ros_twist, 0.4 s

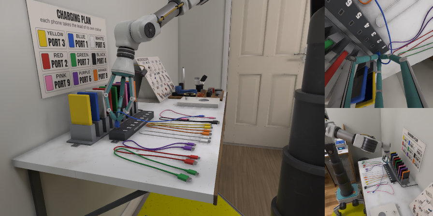R 578 -56 76, 9 25 -96, -40 90 20, 4, tips 0 -9 200, 6 5 200, -6 5 200. Base. Camera 214 562 286, 30 -92 -25, -95 -30 -2

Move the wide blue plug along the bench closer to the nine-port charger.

twist: {linear: {x: 0.000, y: 0.000, z: -0.006}, angular: {x: -0.04, y: -0.01, z: -0.01}}
gripper: {position: 0.001}
thumb: {thumb_x: 0.000, thumb_y: 0.003, thumb_z: -0.001}
index: {index_x: 0.000, index_y: 0.000, index_z: 0.000}
middle: {middle_x: 0.003, middle_y: -0.002, middle_z: -0.001}
cmd_vel: {linear: {x: 0.000, y: 0.000}, angular: {z: 0.000}}
